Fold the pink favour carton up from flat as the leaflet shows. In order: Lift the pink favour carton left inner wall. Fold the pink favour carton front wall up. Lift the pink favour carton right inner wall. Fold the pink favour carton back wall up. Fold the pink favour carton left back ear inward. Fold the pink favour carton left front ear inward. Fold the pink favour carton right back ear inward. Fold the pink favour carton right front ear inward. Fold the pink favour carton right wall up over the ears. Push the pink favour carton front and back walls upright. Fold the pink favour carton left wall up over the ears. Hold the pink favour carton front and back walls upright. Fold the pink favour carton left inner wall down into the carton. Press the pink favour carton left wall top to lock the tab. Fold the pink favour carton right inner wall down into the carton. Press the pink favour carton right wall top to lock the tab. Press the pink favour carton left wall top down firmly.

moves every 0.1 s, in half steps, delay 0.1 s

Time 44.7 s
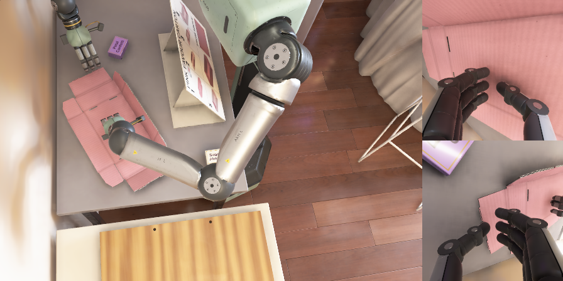C567 R416811455526585453541447426009t500486645i523513647m500512646r477513646e441719539 L444817392475586544541551425010t500514644i523487647m500487647r477487646e526744324

R501500498 Lt500519504
Lt500519505
R493508496 L512516495499496497500t500519505
R480524492500502500500 L508520493499488497500
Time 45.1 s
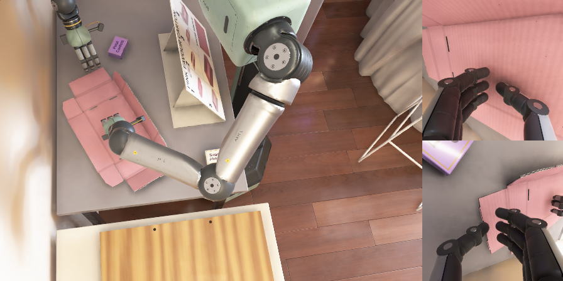C567 R415812455526585453541447426009t500485645i523513647m500512646r477513646e441719539 L444817392474586544542551425009t500514644i523487647m500487647r477487646e527745324

R476534490500504500500 L506522492499486497500t500519505
R486536493e492512477
R499526493 L507520495t500520506
R509512487
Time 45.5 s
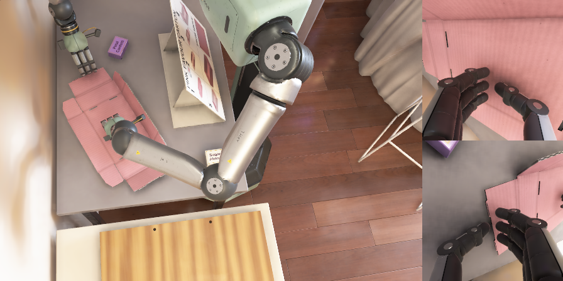C567 R411818453525585453539447425005t500490643i523513647m500512646r477513646e439722534 L444818392472586542547551428008t500512643i523487647m500487647r477487646e528745325

R516508479t500496502
R519504476t500494503
R516504482t500493504
Rt500493504 Lt500521507
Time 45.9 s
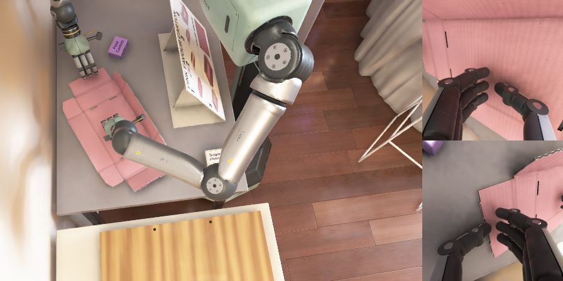C567 R413818450524585453539447425007t500488643i523513647m500512646r477513646e439722534 L444818392472586542547550427008t500512643i523487647m500487647r477487646e528745325

Rt500493504
Lt500522507
hold
R513504489t500493503
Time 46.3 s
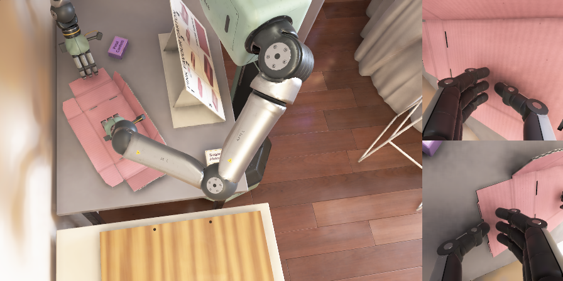C567 R413817450524585453539448424008t500487644i523513647m500512646r477513646e439722534 L444818392472586542547550428007t500512643i523487647m500487647r477487646e528745325

R513494489 L505520496
R512488490t500494503 Lt500523507
R511486492t500497502
R508482493t500500501
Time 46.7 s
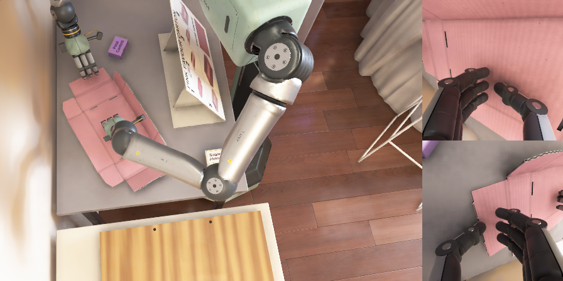C567 R414815449525585453539447425017t500478648i523513647m500512646r477513646e439722534 L444818391472586542547550428007t500511643i523487647m500487647r477487646e528745325

R505478494t500503499 Lt500524508
R507476490t500506498 Lt500525507
R511476488t500508497 Lt500525507
R513476484t500510497
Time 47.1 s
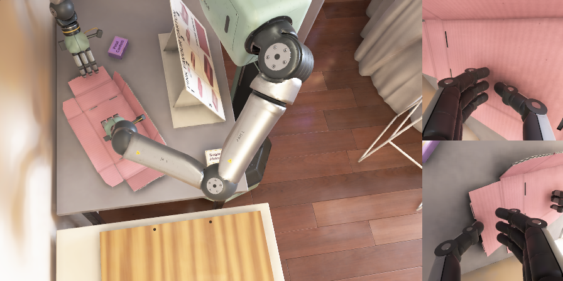C567 R415810448524585454539448425018t500477648i523513647m500512646r477513646e439720535 L444817392472586542547550428007t500511643i523487647m500487647r477487646e528745324

R515476481t500511496
R517478477t500513496 Lt500526507
R520480474t500513496
R521484473t500514496
